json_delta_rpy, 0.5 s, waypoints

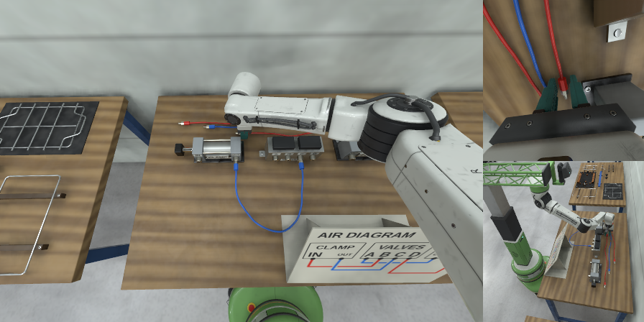R 852 185 874, 0 0 -100, -100 -1 0, 27. Base. Head 0 69. Camera 498 195 1476, 36 0 -93, 0 -100 0

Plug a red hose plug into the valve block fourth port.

{"arm": {"position": {"x": -0.5, "y": -0.1, "z": -0.4}, "grip": 0.00}, "base": {"forward": 0.1, "left": 0.0, "turn_left": 0.0}}
